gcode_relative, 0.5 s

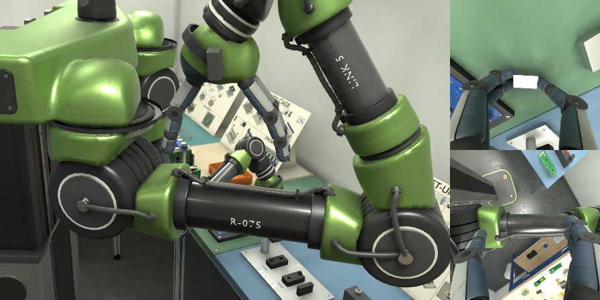R 234 -247 1432, 11 8 -99, 98 -19 10, 126, tips 0 -74 146, 12 74 147, -12 74 147. L 438 500 867, 0 0 -100, 95 -31 0, 37, tips 0 28 146, 12 -26 147, -12 -25 147. Base. Camera 193 -786 1661, 7 91 -40, 100 -5 6

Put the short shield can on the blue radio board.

T1 G91 G1 X0.4 Y1.2 Z0.1
T2 G91 G1 X-6.0 Y-3.8 Z32.1 A3.3 B-1.6 C2.2 S20.5
T2 M100 (thumb) 0.0 -2.5 -1.2
T2 M100 (index) 0.0 1.7 -0.6
T2 M100 (middle) 0.0 2.2 -0.6
